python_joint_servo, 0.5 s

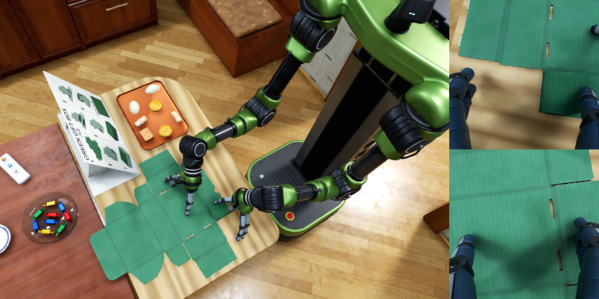R joints -8 20 89 34 -80 91, 678 -89 29, 46 -4 -89, -1 -100 4, 126, tips 0 -77 145, 12 74 147, -12 75 147. L joints -11 3 115 28 -82 99, 564 97 48, 50 10 -86, 7 -99 -7, 126, tips 0 84 141, 12 -74 147, -12 -74 147. Torso joints 497. Base. Camera 846 357 1319, -29 -36 -88, -85 52 7
right.servo_j([-0.142, 0.356, 1.553, 0.596, -1.389, 1.593])
right.gripper.move(0.126)
right.move_thumb(0.000, -0.077, 0.145)
right.move_index(0.012, 0.074, 0.147)
right.move_middle(-0.012, 0.075, 0.147)
left.servo_j([-0.199, 0.053, 2.009, 0.494, -1.438, 1.720])
left.gripper.move(0.126)
left.move_thumb(0.000, 0.084, 0.141)
left.move_index(0.012, -0.074, 0.147)
left.move_middle(-0.012, -0.074, 0.147)
torso.move(0.497)
base.move(0.000, 0.000, 0.000)

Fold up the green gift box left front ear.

right.servo_j([-0.157, 0.356, 1.510, 0.557, -1.370, 1.588])
right.gripper.move(0.119)
right.move_thumb(0.000, -0.067, 0.149)
right.move_middle(-0.012, 0.067, 0.149)
left.servo_j([-0.240, 0.049, 1.995, 0.426, -1.409, 1.748])
left.gripper.move(0.122)
left.move_thumb(0.000, 0.065, 0.149)
torso.move(0.496)
base.move(0.000, 0.000, -0.001)
